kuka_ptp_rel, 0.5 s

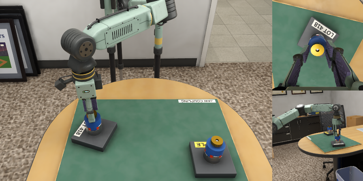R joints -31 110 97 73 -111 -89 -147, 829 -67 123, 0 0 -100, -96 -28 0, 42. Torso joints 561. Base. Camera 1368 136 674, -76 -8 -64, -9 100 -1

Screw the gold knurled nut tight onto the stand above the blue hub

PTP_REL {A1 0.13, A2 0.02, A3 0.05, A4 -0.12, A5 0.05, A6 -0.06, A7 -0.31}
GRIP(22.8)
